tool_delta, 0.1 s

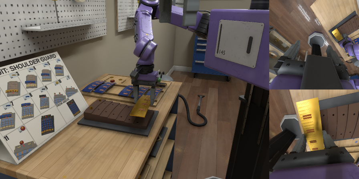R 41 359 804, 0 100 0, -96 0 29, 56. L 95 28 522, 0 100 0, -36 0 93, 94. Base. Camera 462, 0 36 93, 100 -1 0

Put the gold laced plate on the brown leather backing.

R500500505500500500488 L500500500 B500500500
